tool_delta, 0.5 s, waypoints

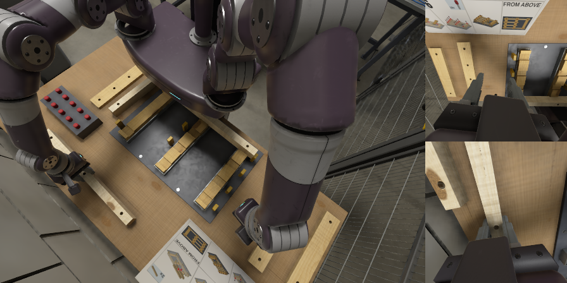R -405 729 138, 0 100 0, 67 0 74, 28. L 125 538 -17, 1 100 0, -64 1 77, 55. Base. Camera 768, 7 93 35, 100 -7 0

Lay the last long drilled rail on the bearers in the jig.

R464545425501500499472 L500500500500500500500 B500500500
